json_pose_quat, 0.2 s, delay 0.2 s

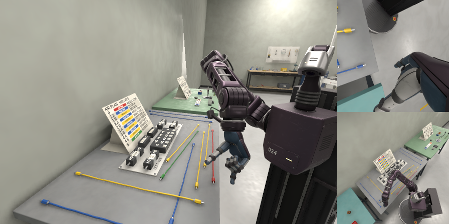R 442 33 244, 71 17 -69, -70 30 -65, 61, tips 13 -11 103, 13 89 104, 5 36 63, -9 34 56, -18 32 50. Base. Camera 740 322 541, -40 -86 -31, -91 42 2
{"arm": {"position": [0.442, 0.033, 0.244], "rotation": [0.360, -0.568, 0.722, -0.164], "gripper": 0.061, "thumb": [0.013, -0.011, 0.103], "index": [0.013, 0.089, 0.104], "middle": [0.005, 0.036, 0.063], "ring": [-0.009, 0.034, 0.056], "little": [-0.018, 0.032, 0.050]}, "base": [0.000, 0.000, 0.000]}

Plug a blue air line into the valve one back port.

{"arm": {"position": [0.477, -0.028, 0.219], "rotation": [0.176, -0.129, 0.972, -0.087], "thumb": [0.013, -0.010, 0.103]}}
